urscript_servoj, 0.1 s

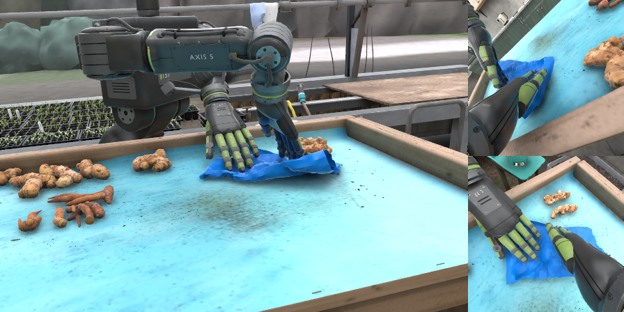R joints 93 44 -93 61 113 -95 -44, 500 -318 937, -44 -25 -86, 29 87 -41, 29, tips 56 104 74, 27 141 99, 5 155 100, -17 146 96, -40 123 85. L joints 79 -11 -91 88 45 -71 63, 388 -243 885, 3 -3 -100, -74 67 -4, 31, tips 54 -102 78, 26 -142 98, 4 -155 101, -17 -143 99, -39 -123 85. Torso joints 376. Camera 843 -971 1181, -48 82 -31, 87 49 -5
servoj([1.6169, 0.7765, -1.6207, 1.0673, 1.9711, -1.6508, -0.7637]) # right
rq_move(178) # right
set_thumb([0.056, 0.104, 0.074]) # right
set_index([0.027, 0.141, 0.099]) # right
set_middle([0.005, 0.155, 0.100]) # right
set_ring([-0.017, 0.146, 0.096]) # right
set_little([-0.040, 0.123, 0.085]) # right
servoj([1.3822, -0.1977, -1.5878, 1.5391, 0.7790, -1.2365, 1.1057]) # left
rq_move(173) # left
set_thumb([0.054, -0.102, 0.078]) # left
set_index([0.026, -0.142, 0.098]) # left
set_middle([0.004, -0.155, 0.101]) # left
set_ring([-0.017, -0.143, 0.099]) # left
set_little([-0.039, -0.123, 0.085]) # left
set_torso([0.376])

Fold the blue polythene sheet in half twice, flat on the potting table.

servoj([1.6211, 0.7697, -1.6250, 1.0635, 1.9662, -1.6629, -0.7584]) # right
rq_move(179) # right
set_index([0.026, 0.142, 0.099]) # right
set_middle([0.005, 0.154, 0.102]) # right
set_ring([-0.018, 0.148, 0.094]) # right
servoj([1.3814, -0.1983, -1.5884, 1.5342, 0.7832, -1.2371, 1.1033]) # left
rq_move(172) # left
set_thumb([0.054, -0.101, 0.080]) # left
set_index([0.027, -0.141, 0.100]) # left
set_middle([0.004, -0.154, 0.102]) # left
set_ring([-0.018, -0.143, 0.099]) # left
set_little([-0.039, -0.122, 0.086]) # left
